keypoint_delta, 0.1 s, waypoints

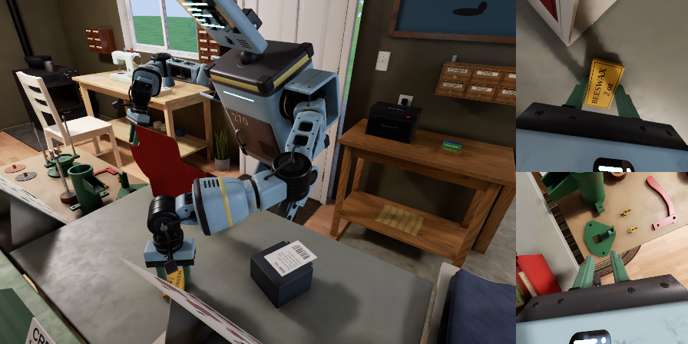R -503 479 1118, -25 94 -23, -67 0 74, 30. L -201 610 524, 0 100 0, -100 0 -8, 48. Base. Camera 1424, 1 48 88, 100 -2 0

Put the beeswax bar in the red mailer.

R501500498498501503498500503 L501494501505499501494499499 B500500500
